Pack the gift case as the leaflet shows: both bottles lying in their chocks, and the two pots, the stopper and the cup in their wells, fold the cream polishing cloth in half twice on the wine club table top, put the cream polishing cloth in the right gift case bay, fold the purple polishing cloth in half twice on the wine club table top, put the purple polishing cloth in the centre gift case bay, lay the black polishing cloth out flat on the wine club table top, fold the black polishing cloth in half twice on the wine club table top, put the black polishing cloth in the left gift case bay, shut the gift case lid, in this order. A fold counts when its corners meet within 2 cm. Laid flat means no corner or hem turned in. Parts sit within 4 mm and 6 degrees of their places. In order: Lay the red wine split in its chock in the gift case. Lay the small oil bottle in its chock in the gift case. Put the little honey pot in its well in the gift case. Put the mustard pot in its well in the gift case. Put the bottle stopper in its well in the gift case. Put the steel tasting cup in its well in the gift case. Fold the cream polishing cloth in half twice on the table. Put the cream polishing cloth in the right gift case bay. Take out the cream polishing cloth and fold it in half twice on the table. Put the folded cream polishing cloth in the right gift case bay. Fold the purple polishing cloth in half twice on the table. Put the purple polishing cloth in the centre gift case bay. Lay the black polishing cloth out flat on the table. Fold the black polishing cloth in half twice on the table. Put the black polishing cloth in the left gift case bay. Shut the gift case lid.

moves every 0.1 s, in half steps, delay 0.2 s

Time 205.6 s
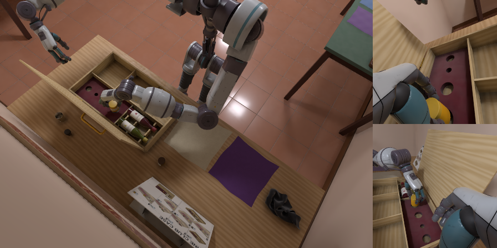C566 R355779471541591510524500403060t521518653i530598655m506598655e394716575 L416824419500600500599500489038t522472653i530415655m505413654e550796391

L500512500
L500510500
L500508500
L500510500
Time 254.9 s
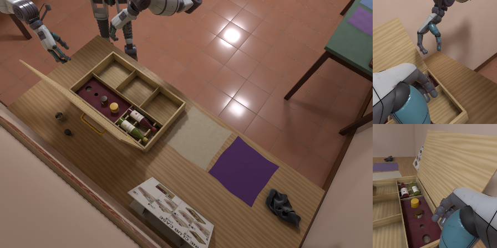C566 R355779471541590510523500403060t521518653i530598655m506598655e230726555 L425775509488598513576501565059t521482653i530402654m505402655e526775584

R492500505500504500500 B499490512
R492500505500506500500 B499491512
R492500502 B499493510
R496500502500504502500 B499493509
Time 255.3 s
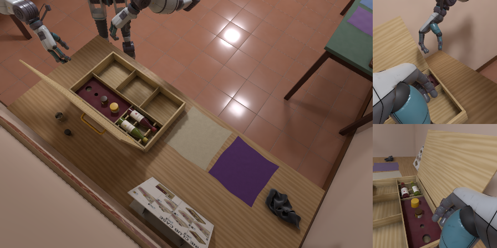C566 R355779471541590510524500403060t521518653i530598655m506598655e227726551 L425775511488598513574501567059t521482653i530402654m505402655e523776590

R498500504 B499494508
R496500504500502500500 B499495508
R494500502500502500500 B499496506
R496500502500502500500 B500496505
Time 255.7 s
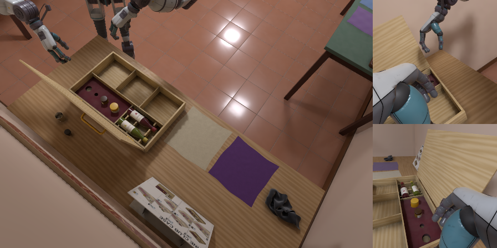C566 R355779471541591510523500403060t521518653i530598655m506598655e225726548 L426775512487598512572501569059t521482653i530402654m505402655e521776594

R500500500500502500500 B500497503
R500502500
B500500501
hold
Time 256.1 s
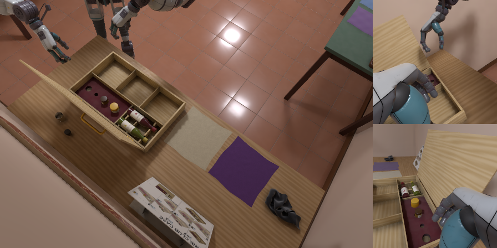C566 R355779471541591510524500403060t521518653i530598655m506598655e224725547 L426775513487598512571501570059t521482653i530402654m505402655e520775596

hold
hold
hold
hold
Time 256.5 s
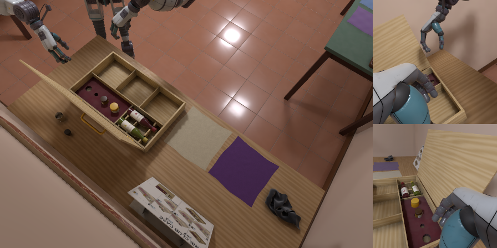C566 R355779471541591510524500403060t521518653i530598655m506598655e224725546 L426775513487598512571501571059t521482653i530402654m505402655e520776596

hold
hold
hold
hold
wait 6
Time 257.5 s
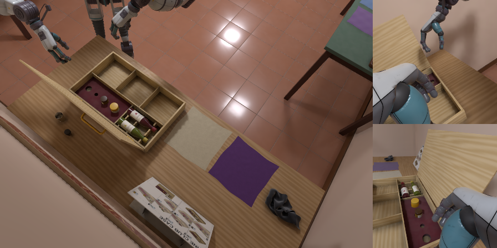C566 R355779471541591510524500403060t521518653i530598655m506598655e224725546 L426775513487598512571501571059t521482653i530402654m505402655e520776596

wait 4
R500504500 L500504500
R500522502502500500500e502536500 L500520500502500500500e510504500
R500546502504500500500e502574498 L500542502504500500500e520514498
R500566504e500600498 L500560502e526528496
R500560500502500500500e500600500 L500556498e526534494
R500548498e500592500 L500548498e522534492
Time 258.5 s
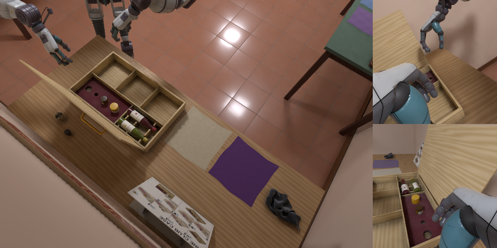C566 R355786472541590512524503403060t521518653i530598655m506598655e225732546 L426782513487598514571499571059t521482653i530402654m505402655e522777596

R500538500498500500500e500580498 L500540500e518536490
R500532500e500576500 L500534502e516536488
R500528498496500500500e502578500 L500530500e516532488
R500522498e504578500 L500524498498500500500e518526486
